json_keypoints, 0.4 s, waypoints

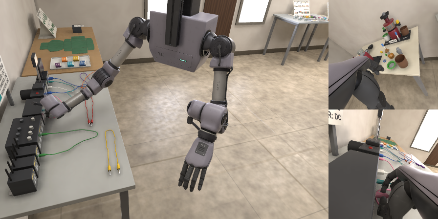R 389 -663 32, 12 -35 -93, -85 -52 9, 0, tips 15 35 108, 22 54 109, 5 45 63, -12 43 56, -28 40 51. L 521 322 262, 0 0 -100, -100 0 0, 96, tips 15 12 123, 26 -106 124, 5 -106 125, -16 -106 122, -40 -102 103. Base. Camera 1047 467 897, -73 -37 -57, -49 87 6
{"right": {"points": [375.0, -621.2, 143.3, 397.4, -658.2, 30.9, 380.3, -668.7, 32.8], "thumb": [15.3, 34.6, 107.8], "index": [21.5, 54.3, 109.3], "middle": [5.0, 45.1, 62.8], "ring": [-11.8, 42.9, 55.9], "little": [-27.7, 40.1, 50.8]}, "left": {"points": [521.3, 321.8, 382.0, 463.2, 321.8, 262.0, 579.2, 321.9, 262.0], "thumb": [15.1, 12.0, 123.1], "index": [25.9, -105.5, 124.4], "middle": [5.0, -106.3, 125.3], "ring": [-16.1, -106.3, 121.7], "little": [-39.7, -102.1, 103.1]}, "base": [0.0, 0.0, 0.000]}

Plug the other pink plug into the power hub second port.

{"right": {"points": [377.4, -624.3, 143.2, 399.4, -661.8, 30.9, 382.3, -672.1, 32.8], "thumb": [19.5, 48.2, 100.9], "index": [20.5, 41.5, 101.4], "middle": [5.0, 45.1, 61.8], "ring": [-11.8, 42.9, 54.9], "little": [-27.6, 40.4, 51.5]}, "left": {"points": [521.6, 321.6, 381.8, 463.6, 321.6, 261.8, 579.6, 321.7, 261.7], "thumb": [15.0, 12.0, 123.1], "index": [25.9, -105.4, 124.4], "middle": [5.0, -106.2, 125.3], "little": [-39.7, -102.0, 103.2]}, "base": [0.0, -0.1, 0.000]}
